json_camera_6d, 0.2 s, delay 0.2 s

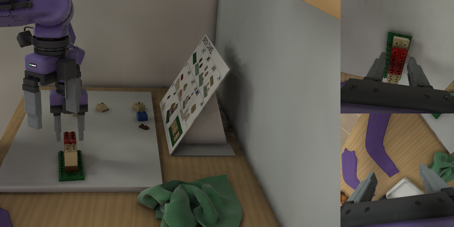R -225 0 1012, -4 93 36, 53 -29 80, 94. L -266 57 1382, -4 93 36, 98 -3 21, 48. Base. Camera 662, 5 -93 -37
{"right": {"position": [-0.225, 0.000, 1.012], "rotation": [-0.850, -0.224, 0.477, 0.526, -0.291, 0.799], "gripper": 0.094}, "left": {"position": [-0.266, 0.057, 1.382], "rotation": [-0.204, -0.366, 0.908, 0.978, -0.034, 0.206], "gripper": 0.048}, "base": [0.000, 0.000, 0.000]}

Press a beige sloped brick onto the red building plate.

{"right": {"position": [-0.224, 0.000, 1.012], "rotation": [-0.850, -0.225, 0.477, 0.526, -0.290, 0.800], "gripper": 0.094}, "left": {"position": [-0.265, 0.052, 1.379], "rotation": [-0.204, -0.367, 0.908, 0.978, -0.033, 0.206], "gripper": 0.048}, "base": [0.000, 0.000, 0.000]}
